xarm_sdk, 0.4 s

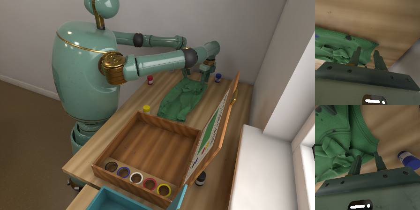R 677 -196 35, -4 -1 -100, 96 29 -4, 37. L 625 -84 38, 16 -34 -93, 88 47 -2, 38. Base. Camera -80 -955 672, 38 68 -63, 88 -48 1
right.set_servo_cartesian([676.6, -196.3, 35.3, -177.5, -0.1, 106.9])
right.set_gripper_position(290)
left.set_servo_cartesian([624.9, -83.9, 38.0, -178.6, 21.9, 118.7])
left.set_gripper_position(293)
base.move(0.0, 0.0, 0.0)

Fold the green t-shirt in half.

right.set_servo_cartesian([677.4, -195.0, 22.9, -177.7, 0.0, 106.9])
left.set_servo_cartesian([624.7, -83.5, 27.2, -178.6, 21.9, 118.7])
